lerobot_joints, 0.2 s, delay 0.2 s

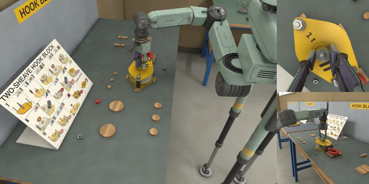R joints 83 110 -83 107 -68 90 -26, 642 -200 936, 0 0 -100, 78 -62 0, 30. Torso joints 618. Base. Camera 483 713 1603, 14 -72 -68, -98 -18 0
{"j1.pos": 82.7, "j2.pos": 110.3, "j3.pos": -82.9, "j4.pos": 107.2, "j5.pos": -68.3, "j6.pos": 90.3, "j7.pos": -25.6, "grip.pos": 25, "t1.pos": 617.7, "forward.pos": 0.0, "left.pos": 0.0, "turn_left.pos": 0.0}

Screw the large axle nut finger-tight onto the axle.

{"j1.pos": 82.8, "j2.pos": 110.1, "j3.pos": -82.7, "j4.pos": 107.2, "j5.pos": -68.6, "j6.pos": 90.5, "j7.pos": 26.5, "grip.pos": 20, "t1.pos": 617.6, "forward.pos": 0.1, "left.pos": -0.1, "turn_left.pos": 0.0}
